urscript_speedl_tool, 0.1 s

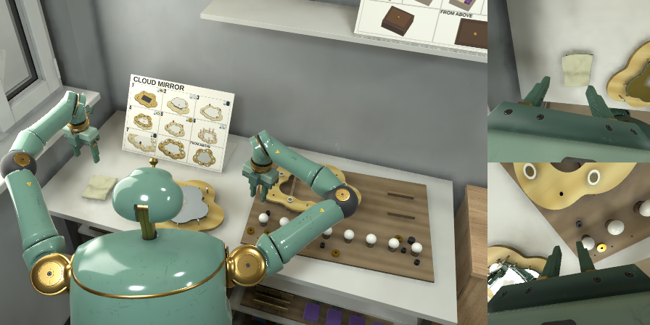R 71 1067 1091, -3 100 -2, 81 2 -59, 30. L -519 1022 1227, 1 100 0, 92 -1 -40, 70. Base. Camera 1163, 1 65 76, 100 -2 0

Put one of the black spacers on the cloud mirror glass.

speedl(in_tool([0.049, 0.087, 0.036, -0.07, 0.11, -0.57]), a=5) # right
rq_move(196) # right
speedl(in_tool([0.000, 0.000, 0.000, 0.00, 0.00, 0.00]), a=5) # left
rq_move(93) # left
set_base([0.000, 0.000, 0.00])
